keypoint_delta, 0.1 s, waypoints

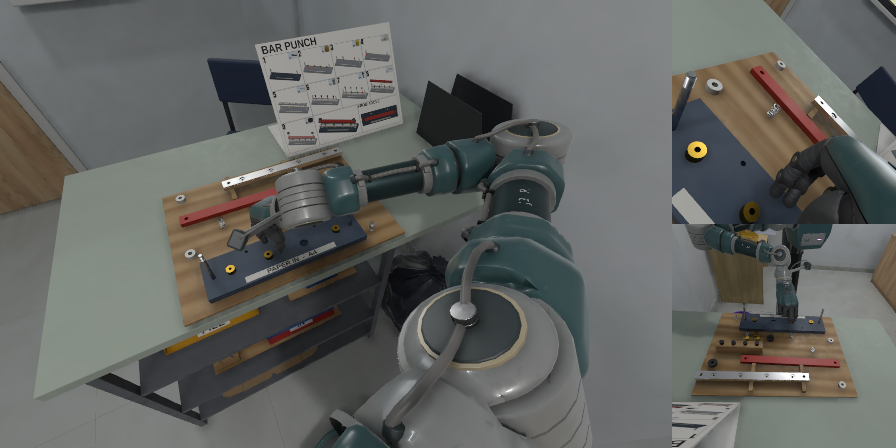R -132 489 370, -2 100 1, -67 -3 75, 23, tips 15 27 125, 24 66 126, 6 65 125, -10 42 61, -22 40 55. Base. Camera 1347, 0 76 65, 100 0 0

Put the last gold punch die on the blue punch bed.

R527495545511499508496501469t500500500i500501500m500501500r500499504l500499504 B500500500
